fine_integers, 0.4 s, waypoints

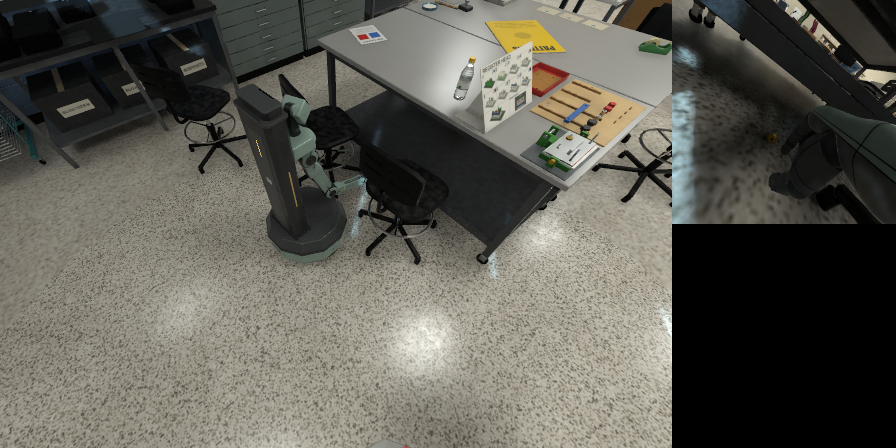R 724 -93 86, 27 -6 -96, 94 -20 28, 21, tips 19 28 149, 20 84 150, 8 52 90, -13 48 80. Base. Camera -613 -1043 1841, 37 43 -83, 73 -68 -3
72404,-9299,8579,22683,18289,2627,2065,1948,2842,14919,1984,8386,15040,836,5249,8954,-1336,4837,7987,0,0,0

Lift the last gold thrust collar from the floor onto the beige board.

72392,-9297,8561,22686,18291,2620,2054,1937,2867,14916,1968,8352,15037,833,5250,8965,-1334,4837,7996,5690,0,3
